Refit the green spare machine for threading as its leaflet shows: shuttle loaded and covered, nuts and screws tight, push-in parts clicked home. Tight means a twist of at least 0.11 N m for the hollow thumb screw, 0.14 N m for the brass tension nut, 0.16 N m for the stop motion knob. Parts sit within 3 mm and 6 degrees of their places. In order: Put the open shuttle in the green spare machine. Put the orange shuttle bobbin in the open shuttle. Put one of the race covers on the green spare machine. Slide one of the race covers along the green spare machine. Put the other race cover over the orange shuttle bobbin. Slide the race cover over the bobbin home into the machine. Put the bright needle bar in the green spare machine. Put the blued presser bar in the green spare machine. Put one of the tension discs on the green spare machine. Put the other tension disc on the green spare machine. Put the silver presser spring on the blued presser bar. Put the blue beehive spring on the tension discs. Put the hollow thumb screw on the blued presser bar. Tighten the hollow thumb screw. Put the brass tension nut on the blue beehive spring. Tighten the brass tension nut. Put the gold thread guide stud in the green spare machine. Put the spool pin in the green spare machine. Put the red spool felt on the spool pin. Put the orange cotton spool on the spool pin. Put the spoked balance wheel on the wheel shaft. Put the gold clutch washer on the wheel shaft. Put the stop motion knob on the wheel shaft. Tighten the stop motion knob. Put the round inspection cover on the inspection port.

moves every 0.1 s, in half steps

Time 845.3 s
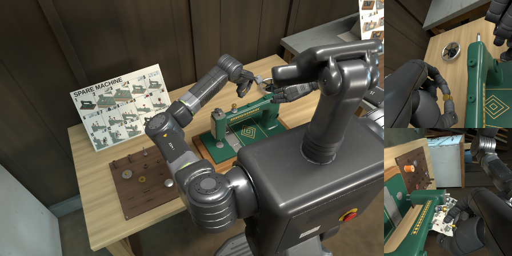C548 R562691449446568549422481440010t515529624i515564625m506543575r490540566l478539559e664676395 L535693463501600501444502417002t518466606i519444608m507455562r490458556l478458551e463662389

L522522495
L510528493
L510528491t501496498r500499499
L510526493
L510522495
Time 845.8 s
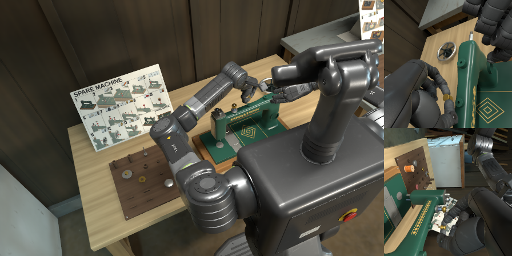C548 R562690449446568549422481440010t515529624i515564625m506543575r490540566l478539559e663676395 L538700462501600501444502417001t518466606i519443608m507455562r490457556l478458551e466666389

L506514496
hold
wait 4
L498496496
hold
hold
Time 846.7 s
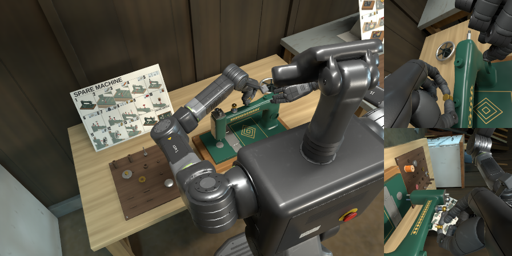C548 R562690449446568549422481440010t515529624i515564625m506543575r490540566l478539559e664676395 L539702461501600502444502417001t518466606i519443608m507455562r490457556l478458550e466667389

hold
L496502496
L496506496
L496508494
L496506494
hold
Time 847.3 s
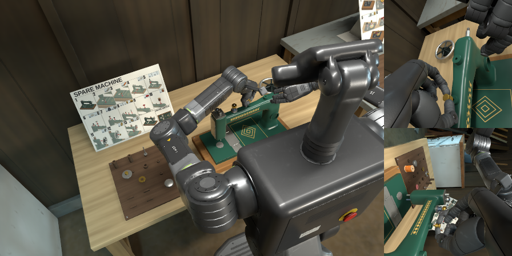C548 R562691449446568549422481440010t515529624i515564625m506543575r490540566l478539559e664676395 L538704461501600501444502417001t518466606i519443608m507455562r490457556l478458550e465668388

hold
hold
L500500500
hold
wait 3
L500500498
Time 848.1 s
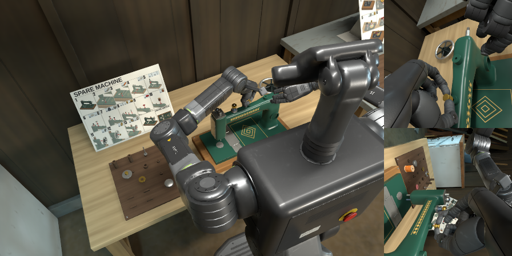C548 R562691449446568549422481440010t515529624i515564625m506543575r490540566l478539559e664676395 L538704461501600502444502417001t518466606i519443608m507455562r490457556l478458550e466668388

hold
L500500496
L500500496
L500502498
L500502498
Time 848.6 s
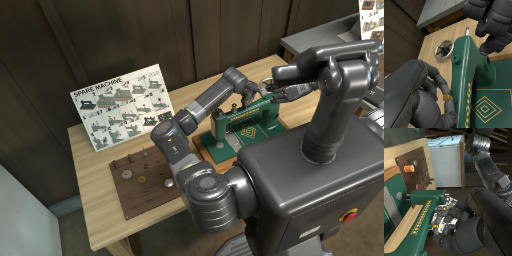C548 R562690449446568549422481440010t515529624i515564625m506543575r490540566l478539559e664676395 L539705461501600502444502417001t518466606i519443608m507455562r490457556l478458550e466668388

hold
L498502496
hold
L498502498
L498502498
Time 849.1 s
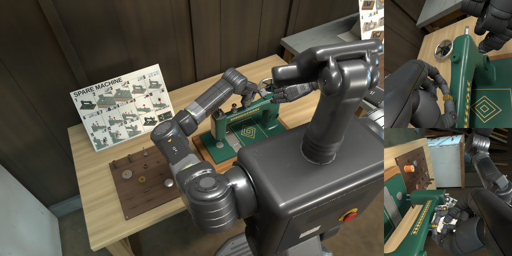C548 R562691449446568549422481440010t515529624i515564625m506543575r490540566l478539559e664676395 L538706461501600502444502417001t518466606i519443608m507455562r490457556l478458550e466669388

hold
L498502498
L498504498
L498498498
hold
